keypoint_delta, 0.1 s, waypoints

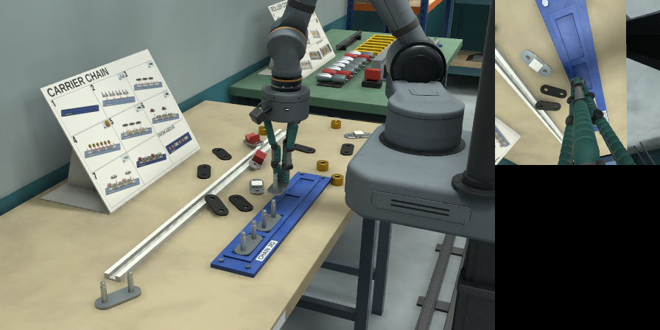R 77 550 1253, -1 100 0, 100 1 1, 9. Base. Camera 1471, 0 39 92, 100 0 0

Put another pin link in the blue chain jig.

R517527506509500503492500499
